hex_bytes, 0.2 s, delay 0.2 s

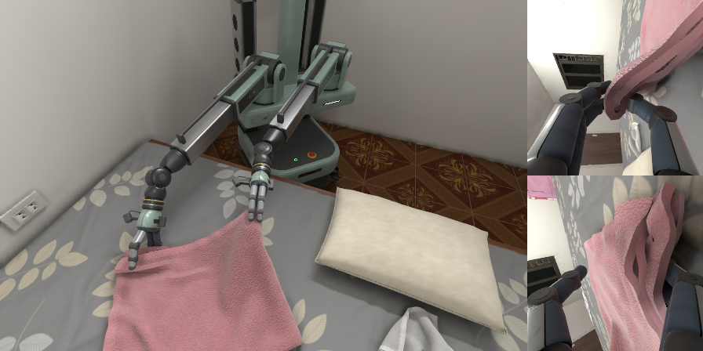R -338 717 336, -11 53 -84, 6 85 53, 80, tips 0 -48 146, 12 49 147, -12 49 147. L -15 601 408, -8 7 -99, 1 100 7, 6, tips 0 14 146, 12 -9 148, -12 -7 148. Camera 775, 1 73 69, 100 -1 0

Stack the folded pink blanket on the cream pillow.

87C7FA81F80080080059E8007E380080080080080080D7F47FF800800800800800FFF800800800800800800800800800
